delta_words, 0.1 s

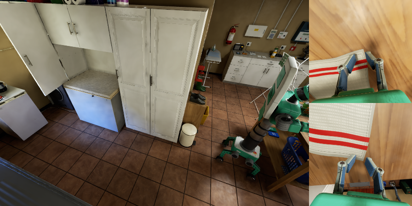R 1862 1102 590, -3 100 3, 75 4 -65, 27. L 2135 1103 905, -3 100 2, 76 3 -65, 28. Base. Camera 2028, 1 63 78, 100 -2 0

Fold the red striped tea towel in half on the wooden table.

R left 1 down 3 L down 2 B500500500
